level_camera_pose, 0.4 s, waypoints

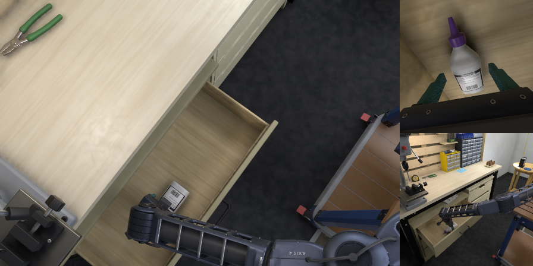R -110 1266 12, 14 97 18, -78 0 62, 88. Camera 1783, 0 98 19, 100 0 0
R472817253514597518422500562088

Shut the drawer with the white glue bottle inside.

R476793254494600496430499571048
